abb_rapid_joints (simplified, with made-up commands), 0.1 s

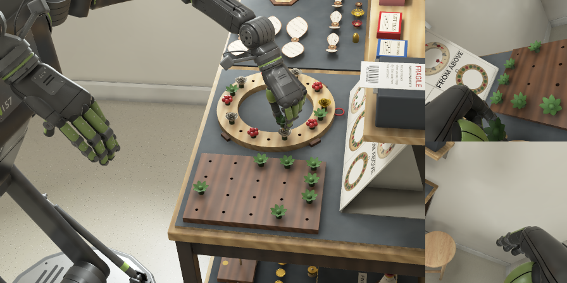R joints 106 45 -51 102 -101 115 -131, 446 -229 499, 0 0 -100, 100 0 0, 96, tips 15 -12 123, 21 106 124, 4 106 125, -13 107 122, -28 104 102. L joints 65 62 -76 85 88 -41 -14, 556 326 98, 4 -3 -100, -85 52 -5, 3, tips 16 -33 124, 16 -60 125, 7 -44 65, -10 -41 57, -22 -41 52. Torso joints 451. Base. Camera 1036 -837 1217, -37 63 -68, 90 43 -9
T_ROB_R: MoveAbsJ [105.7,45.3,-51.2,102.2,-100.8,115.3,-130.6], v10, fine, tool0;
T_ROB_R: g_MoveTo 96.0;
T_ROB_R: Set_thumb [15.0,-12.0,123.1];
T_ROB_R: Set_index [21.1,105.6,124.2];
T_ROB_R: Set_middle [4.0,106.2,125.3];
T_ROB_R: Set_ring [-12.5,106.7,121.6];
T_ROB_R: Set_little [-28.1,104.4,102.2];
T_ROB_L: MoveAbsJ [64.8,62.1,-76.5,84.9,88.4,-41.0,-13.5], v10, fine, tool0;
T_ROB_L: g_MoveTo 3.4;
T_ROB_L: Set_thumb [15.5,-33.4,123.6];
T_ROB_L: Set_index [15.7,-59.6,124.8];
T_ROB_L: Set_middle [7.0,-44.0,64.8];
T_ROB_L: Set_ring [-9.8,-40.7,57.4];
T_ROB_L: Set_little [-21.6,-40.9,52.5];
Set_torso [450.6];
Set_base [0.0,0.0,0.0];

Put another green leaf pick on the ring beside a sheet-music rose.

T_ROB_L: MoveAbsJ [63.3,59.6,-73.6,73.6,96.7,-42.7,-27.1], v500, fine, tool0;
T_ROB_L: g_MoveTo 0.0;
T_ROB_L: Set_thumb [16.2,-42.3,121.2];
T_ROB_L: Set_index [16.8,-51.2,122.2];
T_ROB_L: Set_middle [6.0,-45.0,62.8];
T_ROB_L: Set_ring [-9.8,-41.0,56.7];
T_ROB_L: Set_little [-21.6,-41.9,50.5];
Set_base [0.1,0.0,0.0];
